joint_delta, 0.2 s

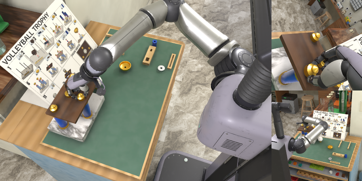R joints 109 30 72 99 -104 -55 55, 548 19 178, 0 0 -100, 93 37 0, 9, tips 7 24 104, 17 55 105, 6 36 59, -8 35 53. Torso joints 749. Base. Camera 207 372 866, 19 -53 -83, -94 -33 -1

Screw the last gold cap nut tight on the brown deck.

R501499500501500498501491t507505498i497494498m500500500r500500500 B500500500
